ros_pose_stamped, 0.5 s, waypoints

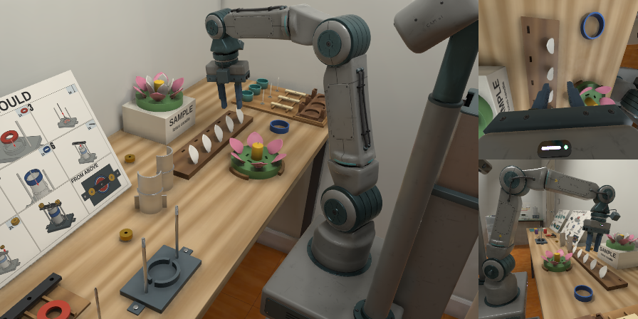R 472 -112 110, -16 -5 -98, -96 -21 17, 35. Camera -120 901 649, 41 -75 -52, -86 -51 6
pose: {position: {x: 0.4725, y: -0.1116, z: 0.1098}, orientation: {x: 0.777, y: -0.624, z: -0.047, w: 0.073}}
gripper: {position: 0.0349}

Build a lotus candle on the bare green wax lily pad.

pose: {position: {x: 0.4877, y: -0.1219, z: 0.0650}, orientation: {x: 0.727, y: -0.674, z: -0.090, w: 0.095}}
gripper: {position: 0.0269}
